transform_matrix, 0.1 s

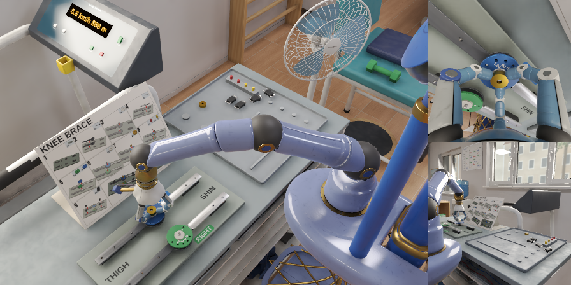R 487 437 53, 0 1 -100, 21 -98 -1, 25, tips 0 -21 132, 18 9 132, -17 10 132. Base. Camera -133 888 1138, 44 -53 -72, -76 -65 1
matrix: 0.977 0.211 0.000 0.487 0.211 -0.977 0.007 0.437 0.002 -0.007 -1.000 0.053; gripper: 0.025; thumb: 0.000 -0.021 0.132; index: 0.018 0.009 0.132; middle: -0.017 0.010 0.132
base: 0.000 0.000 0.000

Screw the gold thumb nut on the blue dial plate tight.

matrix: 0.992 -0.127 0.003 0.487 -0.127 -0.992 0.007 0.438 0.002 -0.007 -1.000 0.054; gripper: 0.010; thumb: 0.000 -0.018 0.130; index: 0.012 0.007 0.128; middle: -0.011 0.007 0.128
